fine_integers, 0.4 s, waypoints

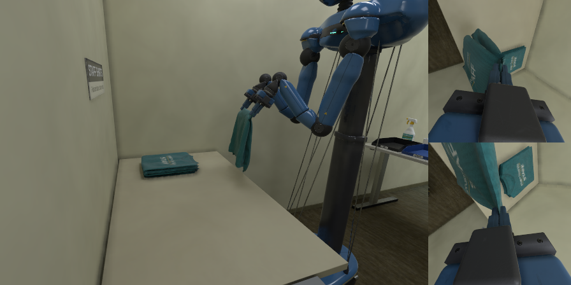R 469 -201 404, 58 5 -82, 81 6 58, 6. L 451 30 406, 57 5 -82, 81 7 58, 7. Base. Camera 683 1206 571, -2 -96 -27, -100 2 3
46876,-20085,40429,18032,19521,6230,586,45063,2965,40579,18003,19547,6166,697,0,0,0

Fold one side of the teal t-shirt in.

46919,-20098,40455,18002,19532,6223,407,45066,2991,40557,17963,19575,6162,419,-1908,-9408,581
